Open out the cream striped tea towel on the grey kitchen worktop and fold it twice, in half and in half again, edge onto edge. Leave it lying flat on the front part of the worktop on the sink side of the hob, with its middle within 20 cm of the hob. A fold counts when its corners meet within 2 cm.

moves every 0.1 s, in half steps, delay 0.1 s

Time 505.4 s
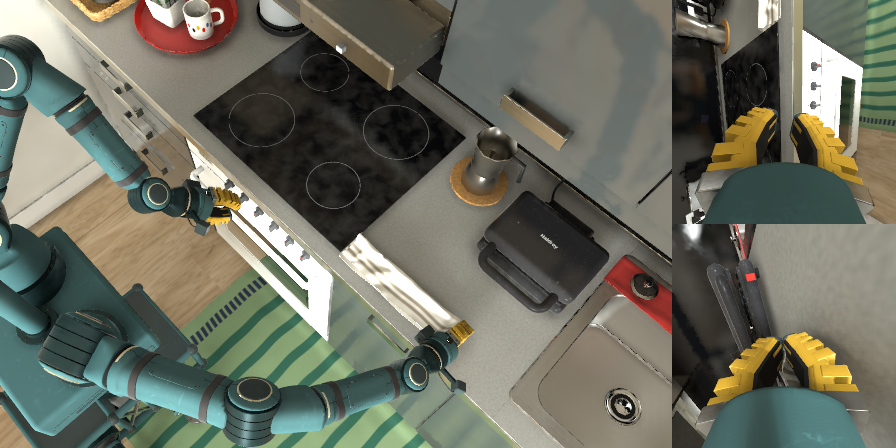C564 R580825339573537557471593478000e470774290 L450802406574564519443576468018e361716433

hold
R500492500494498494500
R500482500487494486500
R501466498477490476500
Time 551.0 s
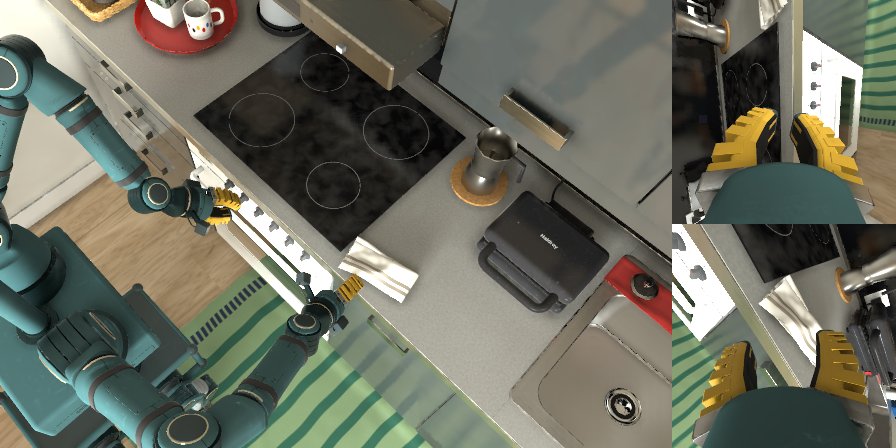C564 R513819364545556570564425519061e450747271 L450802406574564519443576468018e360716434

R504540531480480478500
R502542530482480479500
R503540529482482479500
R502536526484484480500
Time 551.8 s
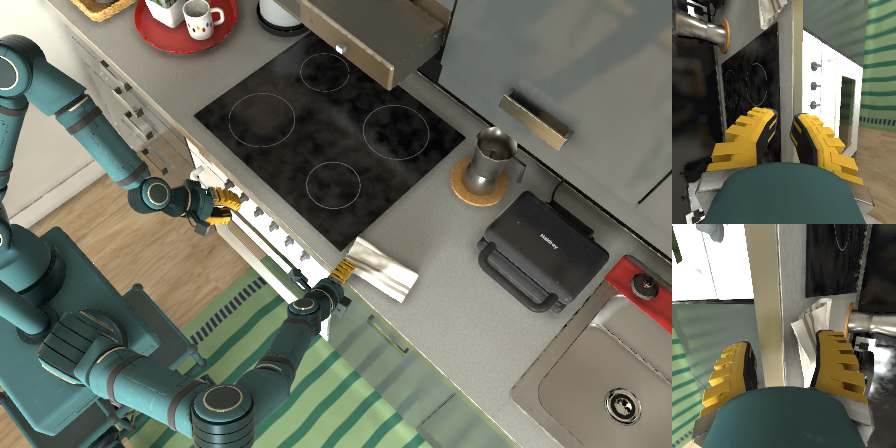C564 R514834375544559568533419548061e461753283 L450802406574564519443576468018e360716434

R499500502500500500500
hold
R500500500
R498504499
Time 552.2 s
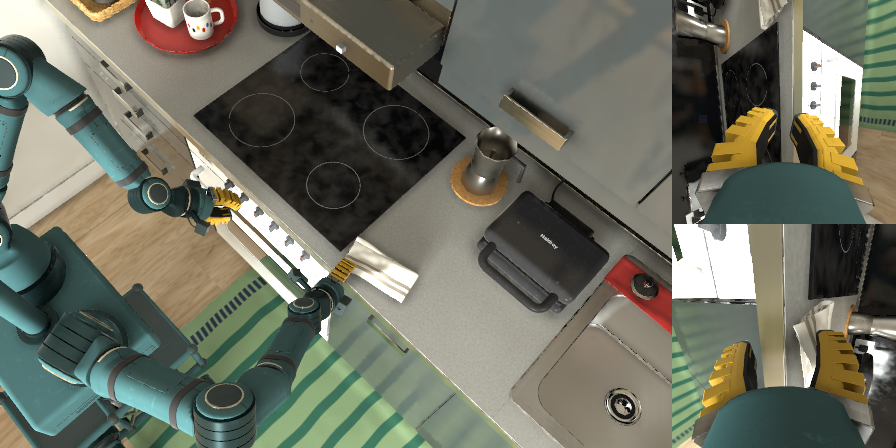C564 R514834375544559568532419549061e461753283 L450802406574564519443576468018e360716434

R499510497
R499512497
R501512498
R500512500
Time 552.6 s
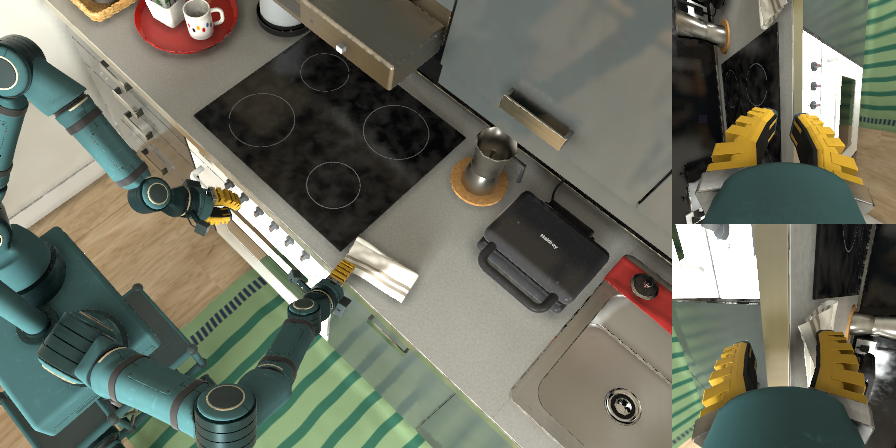C564 R514836375544559568532419549061e462755283 L450802406574564519443576468018e360716434

R500512500
R500512500
R500512500
R498512499
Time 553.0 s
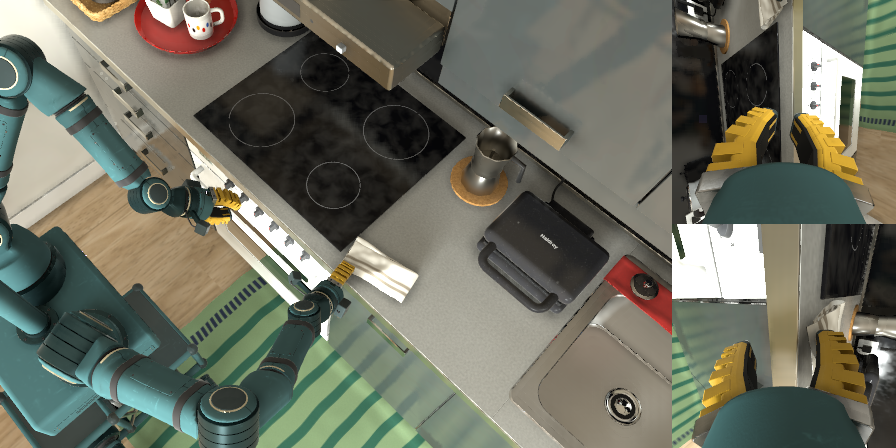C564 R514838375544559568532419549061e462757283 L450802406574564519443576468018e360716434

R500512500
R500510500
R500498500
hold
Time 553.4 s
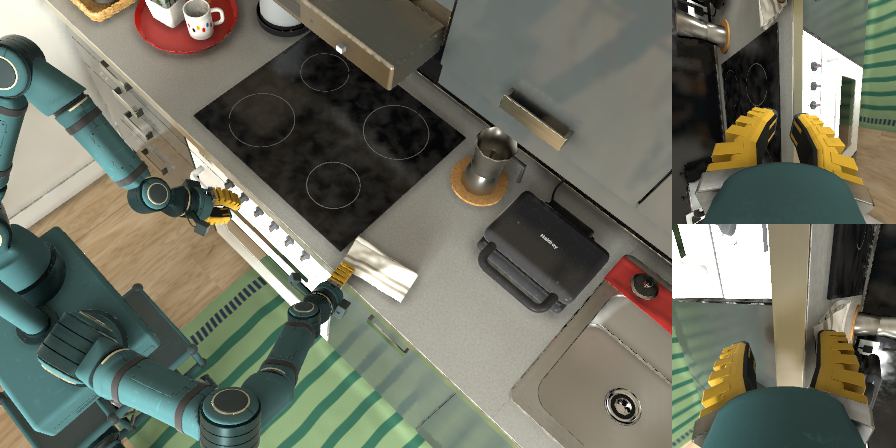C564 R514840375545558568532419549063e463759282 L450801406574564519443576468018e360716434

hold
hold
hold
hold
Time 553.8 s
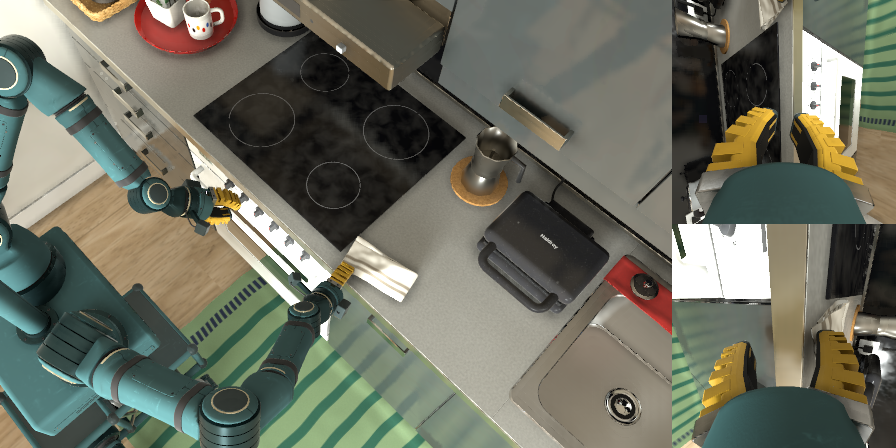C564 R514839375544559568532419549062e463758282 L450802406574564519443576468018e360716434

R497500496
R497500494
R495500488
R494502486
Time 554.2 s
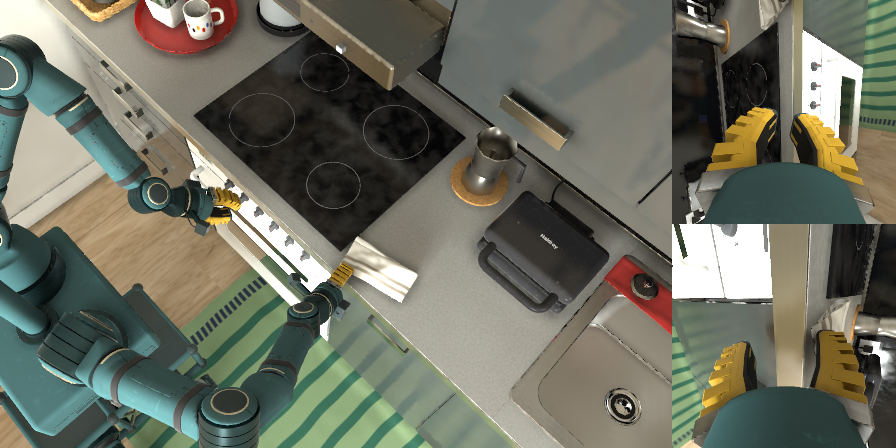C564 R513839374544559568532419549062e462758282 L450802406574564519443576468018e360716434

R493502487
R496500491
R498500495
hold
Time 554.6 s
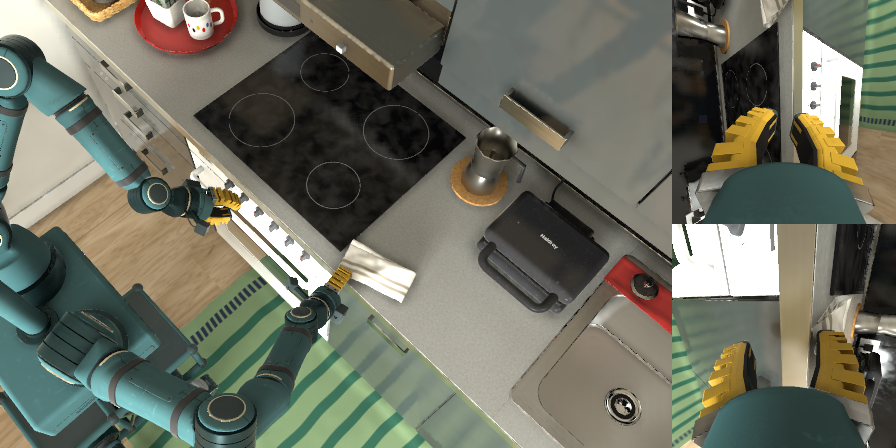C564 R512839372544559568532419549062e461758280 L450802406574564519443576468018e360716434

hold
L513502500500504500482
L532506499503510499500
L557512499504518497500
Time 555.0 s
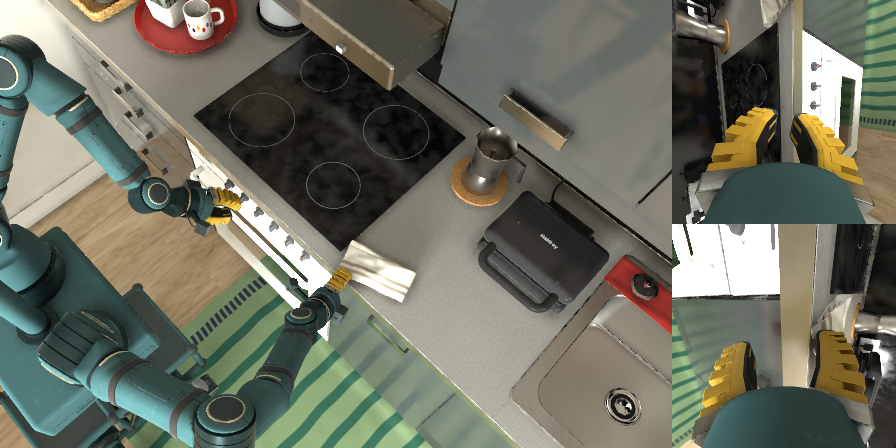C564 R512839372544559568532419549062e461758279 L451802406575564518443576469018e361716434

L576516498504524497500
L590516498504528497500
L597516498506530497500
L597518498506530497500
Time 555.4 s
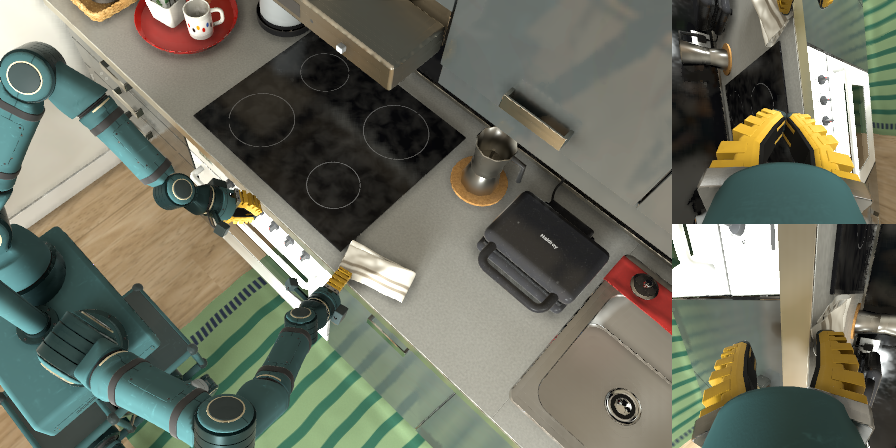C564 R512839372544559568532419549062e461758279 L465804405577563508439577480000e369723436

L598518498506532497500
L598518498506532497500
L597518498506532497500
L593518496505530496500
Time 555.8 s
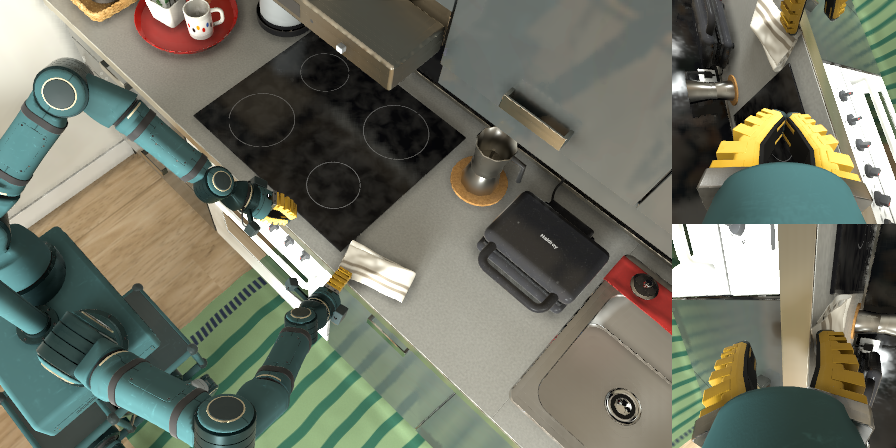C564 R512839372544559568532419549062e461758279 L485808405579561494438579497000e381731433

L590518494505528496500
L582522492504524497500
L571524486504522497500
L560524485502518496500
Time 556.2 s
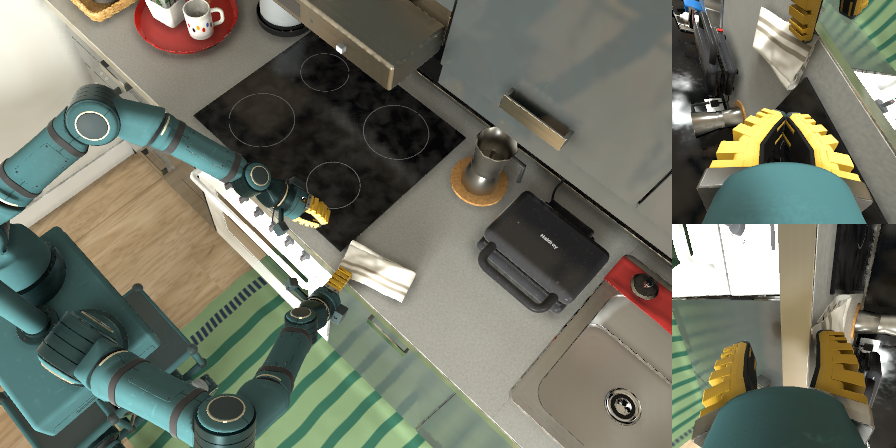C564 R512839372544559568532419549062e461758279 L504813404577560481441580512000e394739422

L555528486501516498500
L553528485501514498500
L554528484501514498500
L553526485501514498500
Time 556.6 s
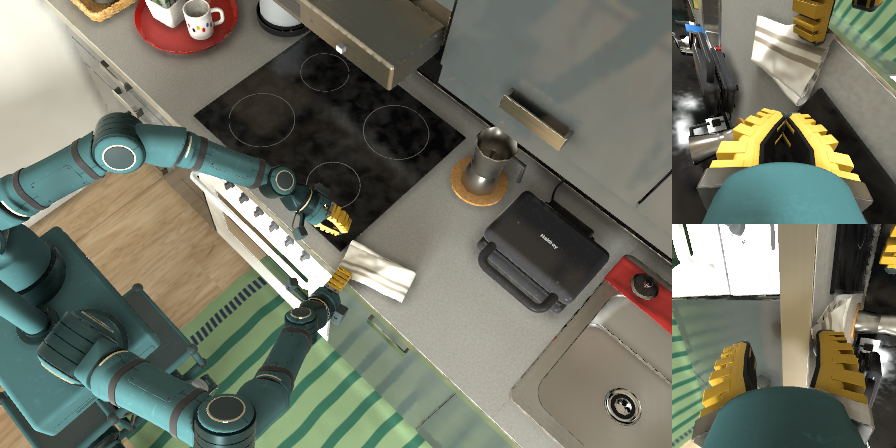C564 R512839372544559568532419549062e461758279 L515818401575560472443580520000e403751413

L548526487501512498500
L538520489501510498500
L524514493499506497500
L512504495499504497500
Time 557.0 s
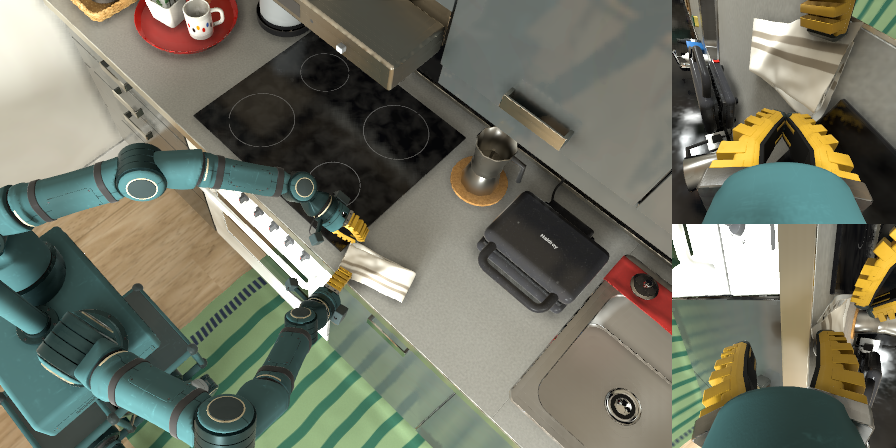C564 R512839372544559568532419549062e461758279 L525823399573560466446580525000e410767407

hold
L502500501
hold
hold
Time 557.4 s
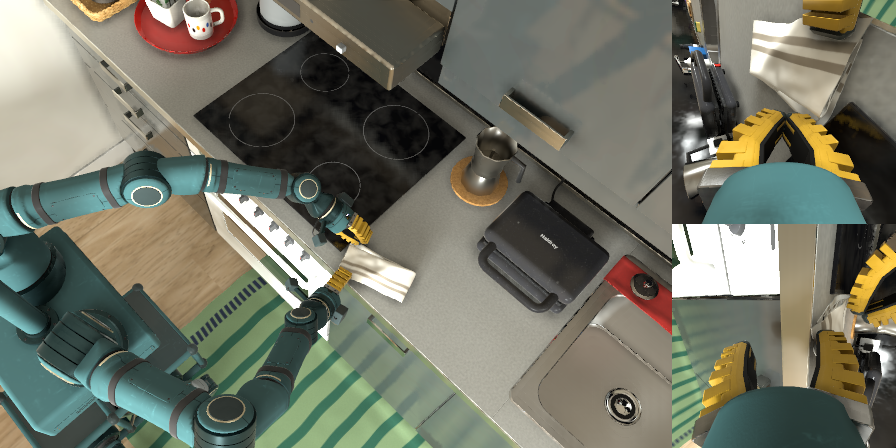C564 R512839372544559568532419549062e461758279 L527824398573559464447581526000e411770406

hold
L504502497
L509502496
L509506496
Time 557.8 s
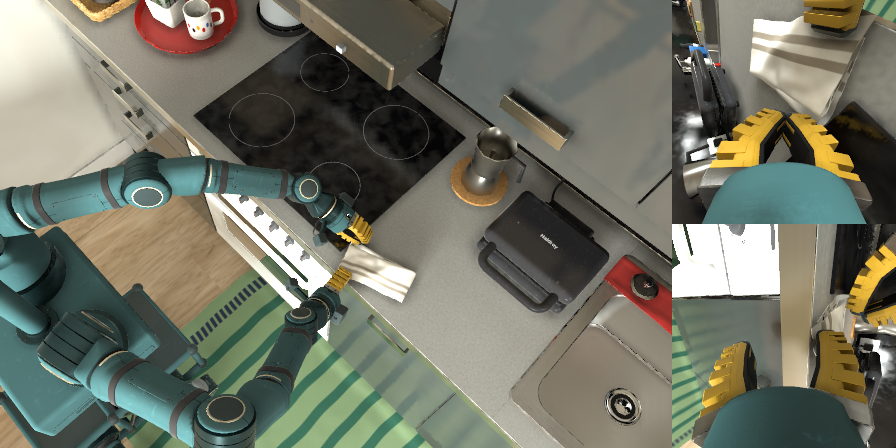C564 R512839372544559568532419549062e461758279 L527824398573559464447581526000e411771406

L505506498
L503510499
L502510501
L502512501
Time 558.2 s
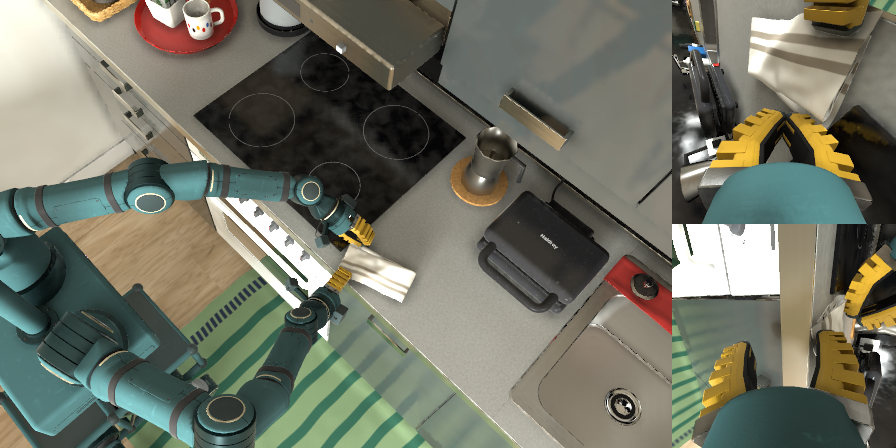C564 R512839372544559568532419549062e461758279 L528826398573559464447581526000e412775405

L500512500
L500512500
L500512500
L500500500
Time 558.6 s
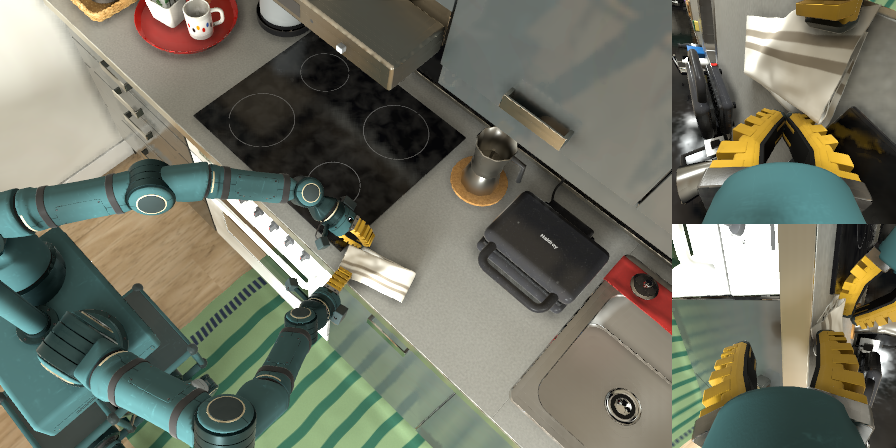C564 R512839372544559568532419549062e461758279 L528827398573559464447581526000e412776405

hold
hold
hold
hold
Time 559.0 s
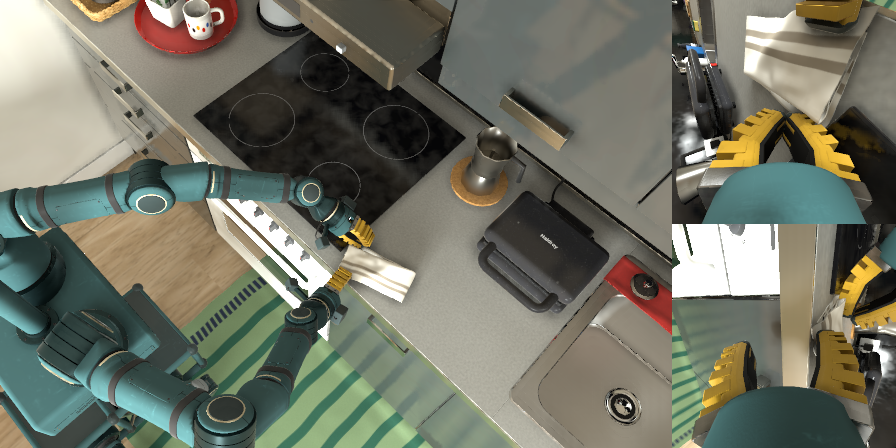C564 R512839372544559568532419549062e461758279 L528827398573559464447581526000e412776405

hold
R500500500 L502500501
L505500503
L508502506
L508502506
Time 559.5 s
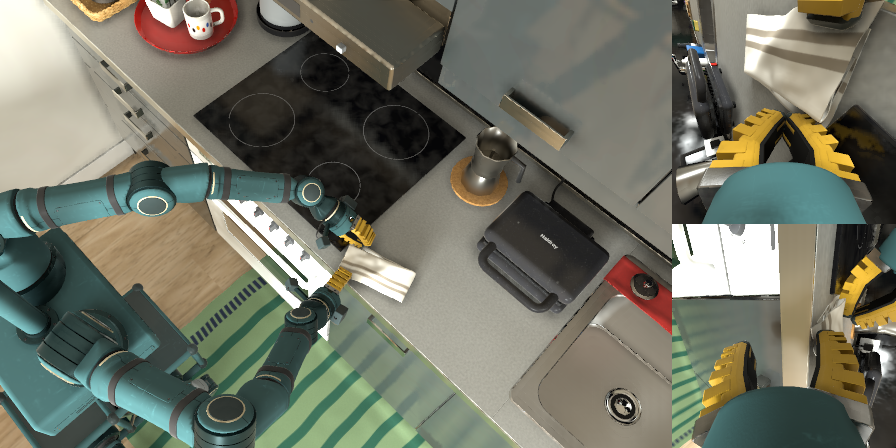C564 R512839372544559568532419549062e461758279 L529827398573559464447581526000e412777405

L508502506
hold
L504502502
hold
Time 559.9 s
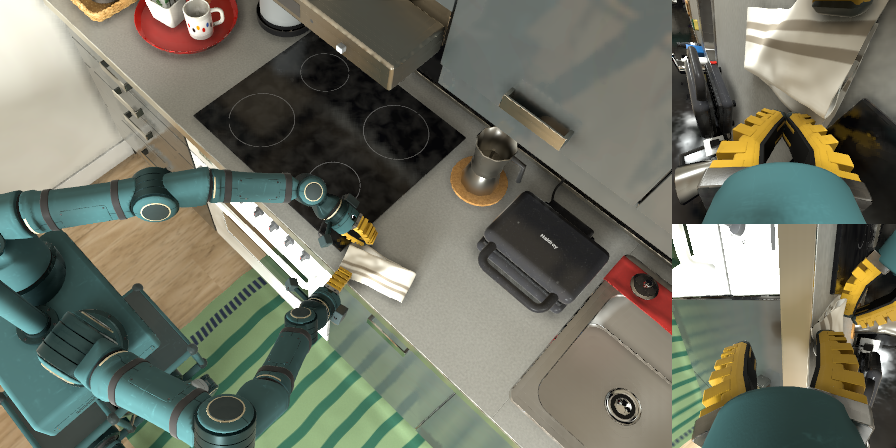C564 R512839372544559568532419549062e461758279 L530827399573559464447581526000e413782404

hold
R500500496
R499500493
R497500489
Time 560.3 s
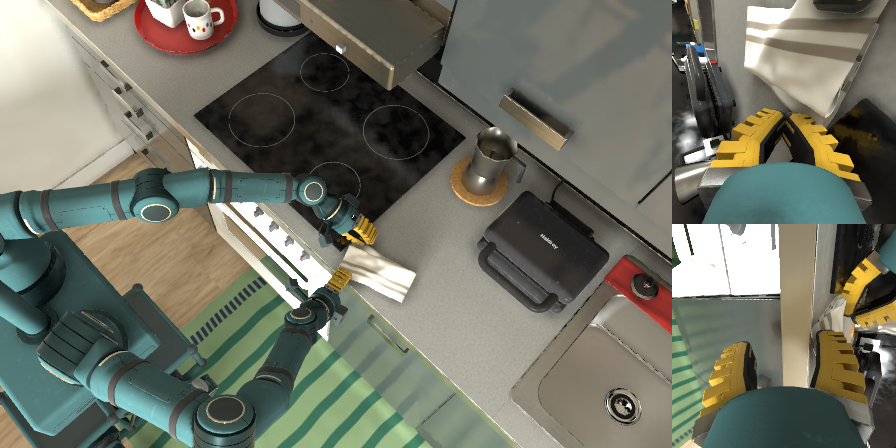C564 R512839371544559568532419549061e461758279 L530827399573559464447581526000e413783404

R498498487
R499492490
R502486496
R504488505
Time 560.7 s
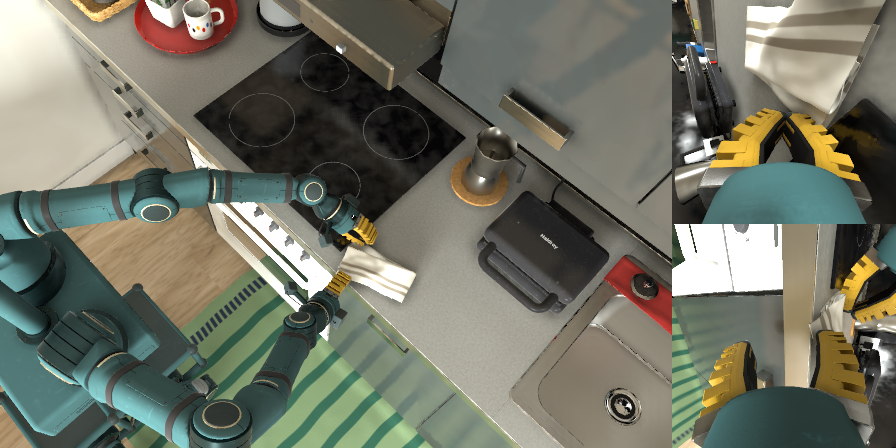C564 R512838369544559568532419549061e459757277 L530827399573559464447581526000e413783404

R508492511
R509498514
R509502512
R506510506
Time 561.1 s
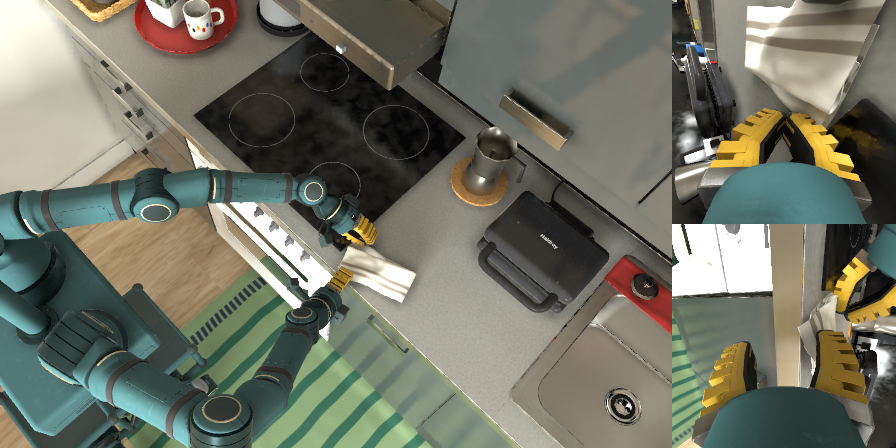C564 R513836371544559568532419549061e460756279 L530827399573559464447581526000e413783404

R504514502
R500512500
R500508500
R497504496500504500500
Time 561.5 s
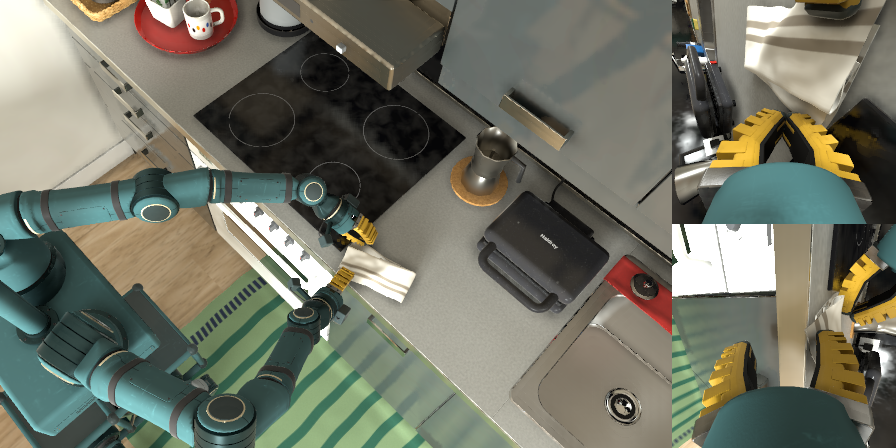C564 R513839372544559568532419549061e461758280 L530827399573559464447581526000e413783404

R496502491500508500500
R496502486500512500500
R496502486500514500500
R495500488500512500500
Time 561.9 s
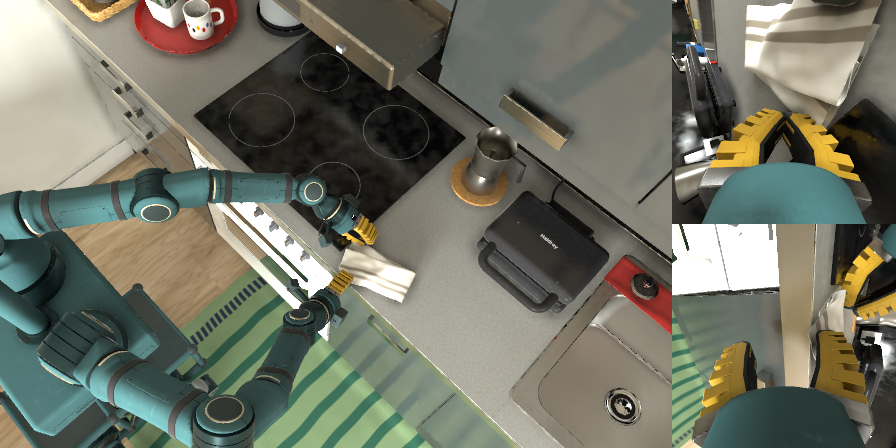C564 R513839370548559565535419547062e461757279 L530827399573559464447581526000e413783404

R496500491500510500500
hold
hold
hold
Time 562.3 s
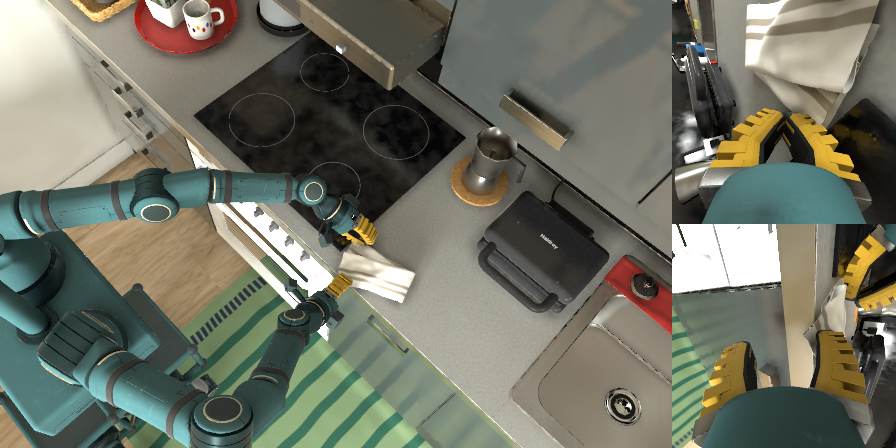C564 R512839368552558562538419545062e460756279 L530827399573559464447581526000e413783404

R500494500
R502488501
R504488505499498502500
R509490509499496502500
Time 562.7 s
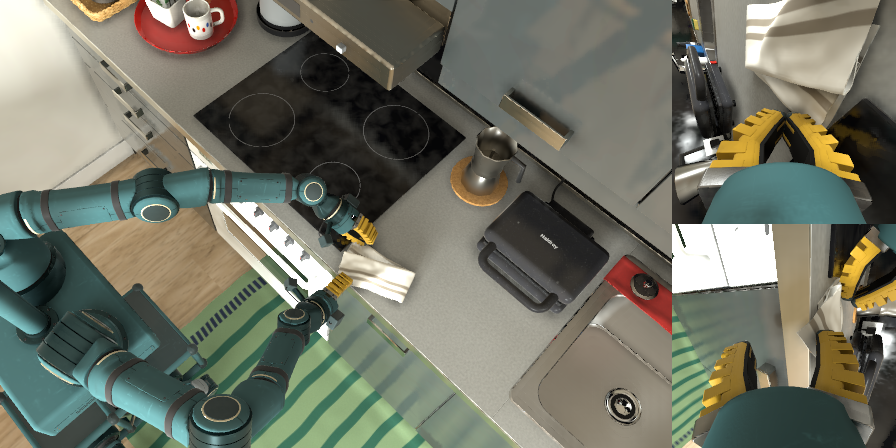C564 R512838368552559562537419545061e460755279 L530827399573559464447581526000e413783404

R509500509500496500500
R507506508500496500500
R504512505
R501512503
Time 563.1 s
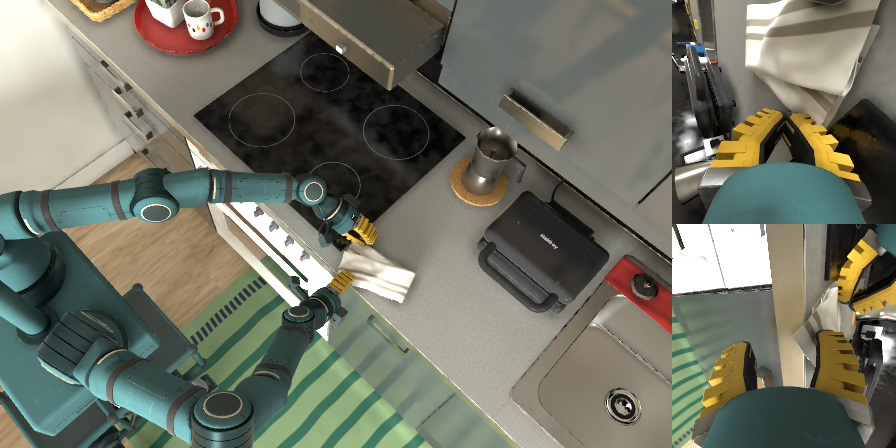C564 R514838370550559564537419546061e460755280 L530827399573559464447581526000e413783404

R499510497
R498504495500504500500
R496500491501506498500
R494498490502508496500
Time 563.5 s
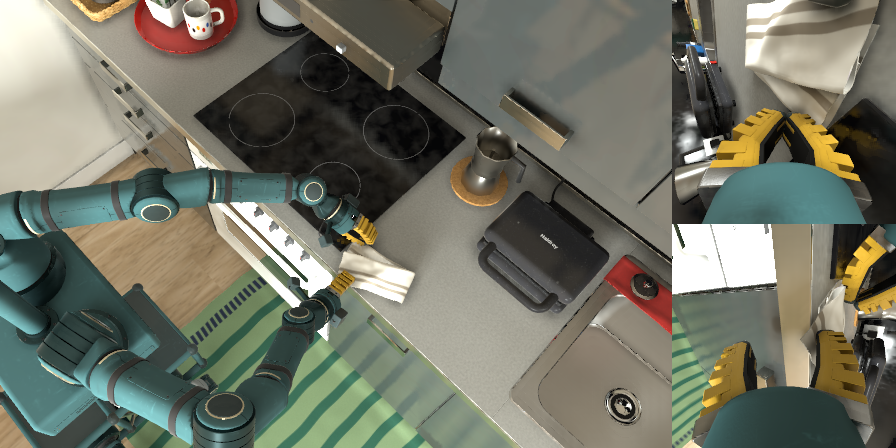C564 R513839369551559563537419546062e461756280 L530827399573559464447581526000e413783404

R497490494508506493500
R501478503516504488460
R504472505520502484460
R503472506518500483460
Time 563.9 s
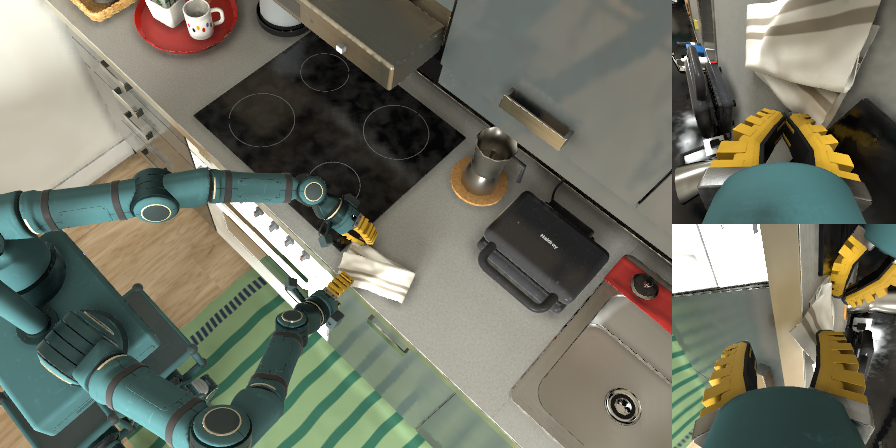C564 R513836369557551565534414538061e459760275 L530827399573559464447581526000e413783404

R503480506515500485500
R503488504509500491460
R504496502507500495476
hold
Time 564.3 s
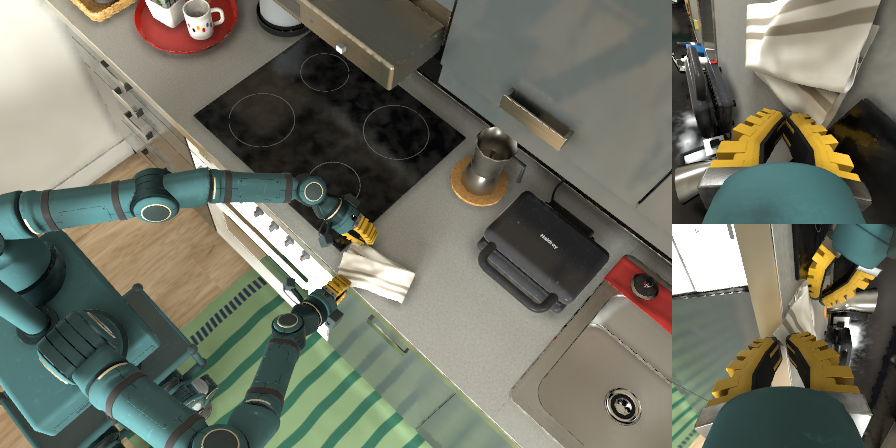C564 R513832369561540569526408530000e457769269 L530827399573559464447581526000e413783404

R501502503504500497500
R502500501504500497500
R502500501504500497500
R502500501502500496500
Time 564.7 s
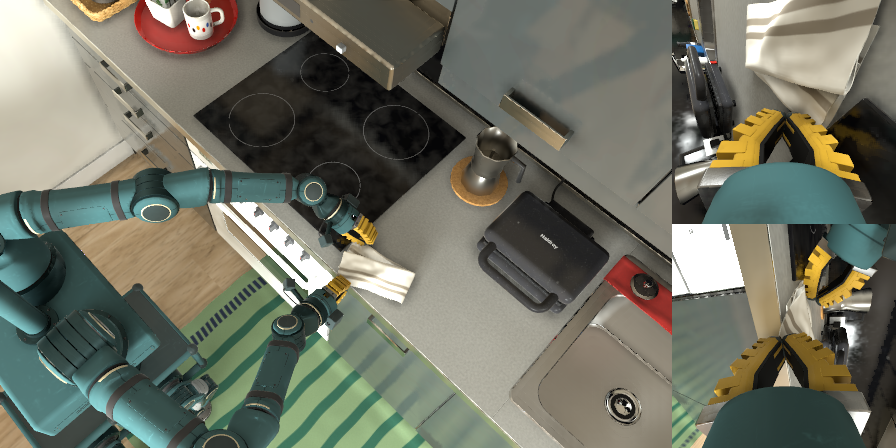C564 R514832370561537570525407527000e457772267 L530827399573559464447581526000e413783404

R501500503502500496500e499510497
R502500501504500497500e499508497
hold
hold
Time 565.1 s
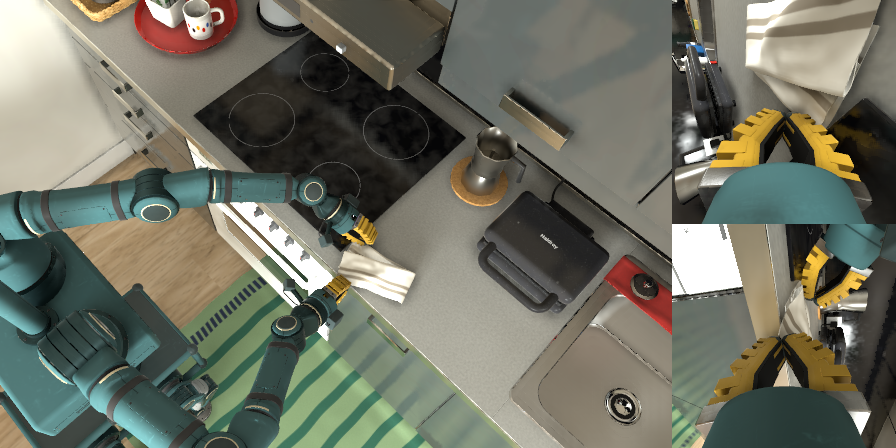C564 R514832370562534571523406526000e457775267 L530827399573559464447581526000e413783404

R499502502
hold
hold
hold
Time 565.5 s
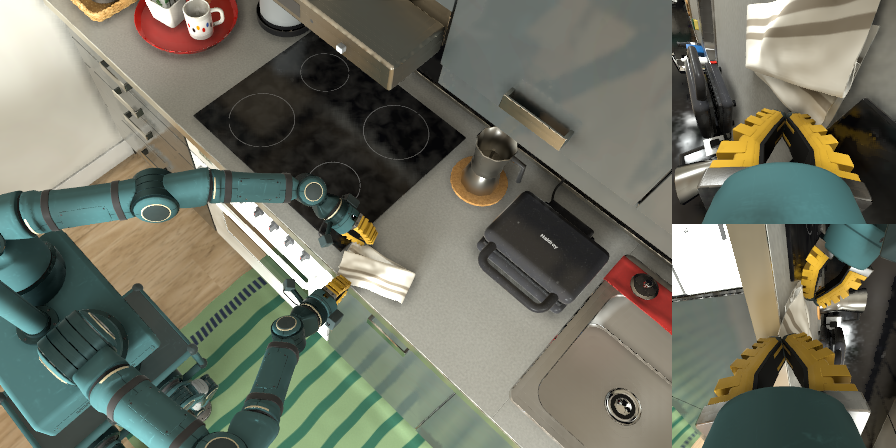C564 R514832370562534571523406526000e457775267 L530827399573559464447581526000e413783404

hold
hold
hold
hold
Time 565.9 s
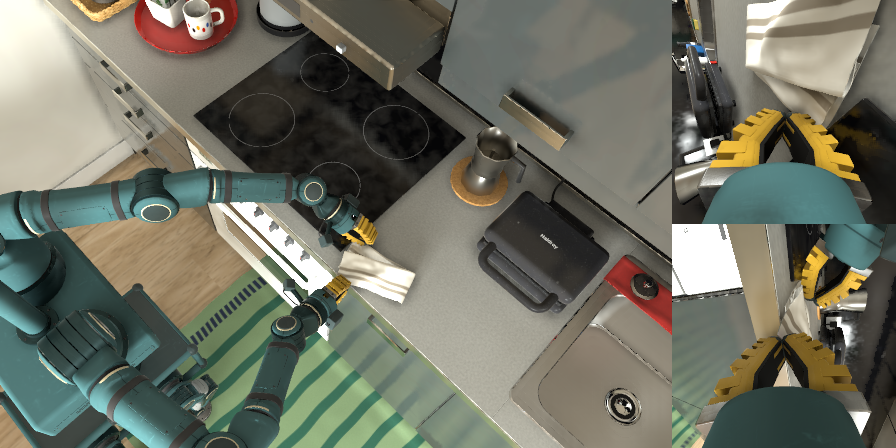C564 R514832370562534571523406526000e457775267 L530827399573559464447581526000e413783404

hold
hold
hold
hold
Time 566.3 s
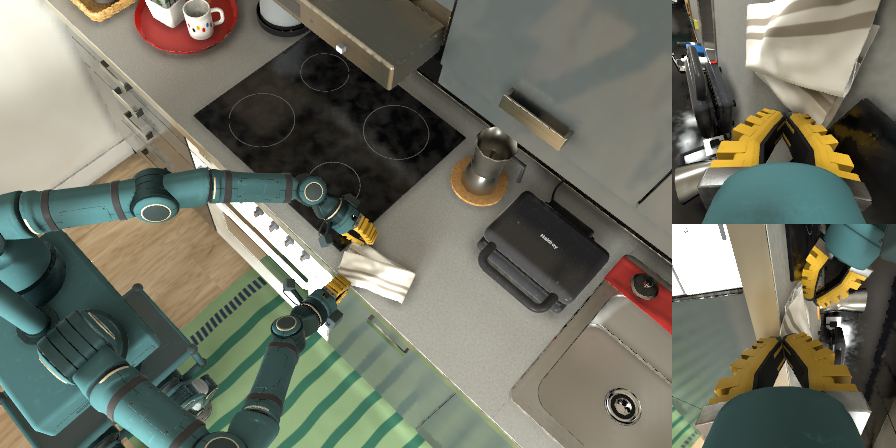C564 R514832370562534571523406526000e457775267 L530827399573559464447581526000e413783404

hold
hold
hold
hold
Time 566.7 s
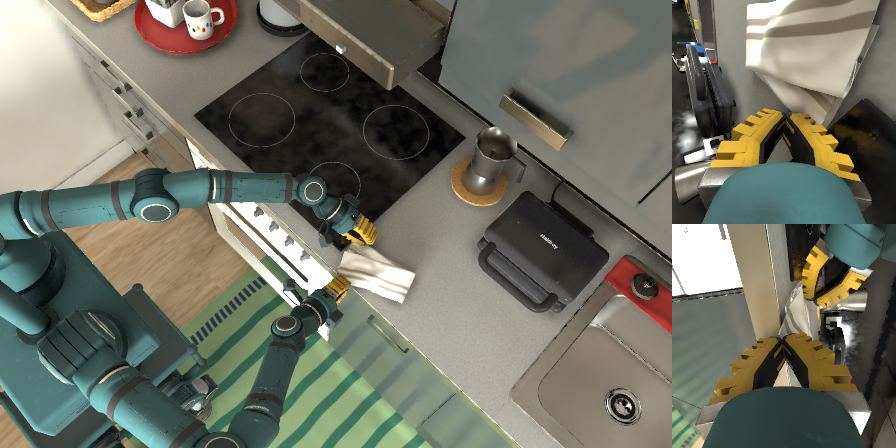C564 R514832370562534571523406526000e457775267 L530827399573559464447581526000e413783404

hold
hold
hold
hold
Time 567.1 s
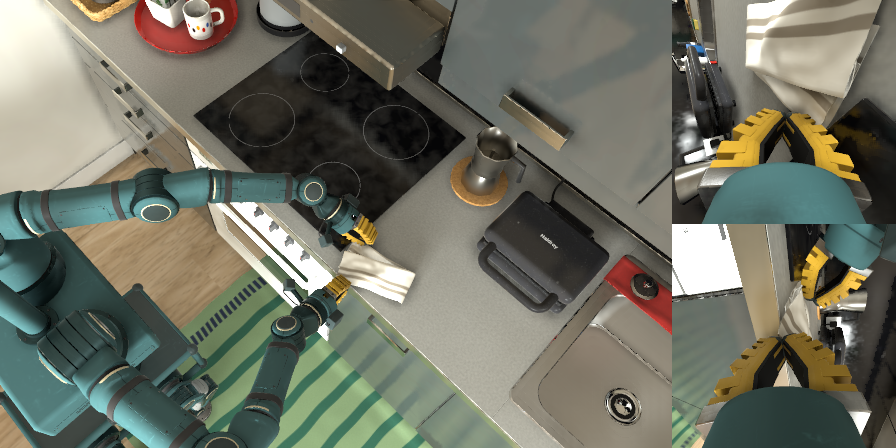C564 R514832370562534571523406526000e457775267 L530827399573559464447581526000e413783404

hold
hold
hold
R501496498
